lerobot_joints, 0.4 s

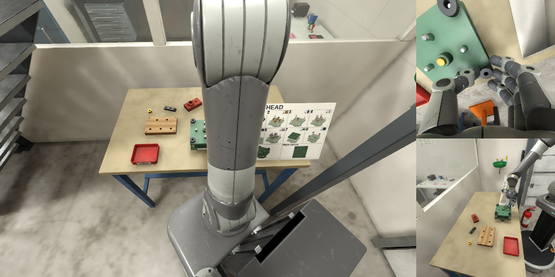R joints 16 9 -20 136 -6 42 102, 354 -204 125, 0 0 -100, -89 -46 0, 23, tips 0 -23 175, 30 16 176, 0 24 178, -30 16 176. Torso joints 816. Base. Head -36 55. Camera -1 114 794, 46 -34 -82, -59 -81 0
{"j1.pos": 15.5, "j2.pos": 9.1, "j3.pos": -20.2, "j4.pos": 135.9, "j5.pos": -5.6, "j6.pos": 41.5, "j7.pos": 102.3, "grip.pos": 15, "thumb_x.pos": 0.0, "thumb_y.pos": -22.9, "thumb_z.pos": 175.3, "index_x.pos": 30.3, "index_y.pos": 16.0, "index_z.pos": 176.2, "middle_x.pos": 0.0, "middle_y.pos": 23.5, "middle_z.pos": 177.7, "ring_x.pos": -30.3, "ring_y.pos": 16.2, "ring_z.pos": 176.3, "t1.pos": 816.0, "forward.pos": 0.0, "left.pos": 0.0, "turn_left.pos": 0.0, "pan.pos": -36.1, "tilt.pos": 55.0}

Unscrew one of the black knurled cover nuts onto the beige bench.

{"j1.pos": 20.9, "j2.pos": 8.5, "j3.pos": -14.6, "j4.pos": 136.0, "j5.pos": -7.4, "j6.pos": 41.5, "j7.pos": 57.0, "grip.pos": 5, "thumb_x.pos": 0.0, "thumb_y.pos": -13.4, "thumb_z.pos": 172.2, "index_x.pos": 30.3, "index_y.pos": 14.5, "index_z.pos": 176.1, "middle_x.pos": 0.0, "middle_y.pos": 16.2, "middle_z.pos": 175.7, "ring_x.pos": -30.3, "ring_y.pos": 15.4, "ring_z.pos": 176.0, "t1.pos": 816.1, "forward.pos": 0.0, "left.pos": 0.0, "turn_left.pos": 0.0, "pan.pos": -36.0, "tilt.pos": 55.0}
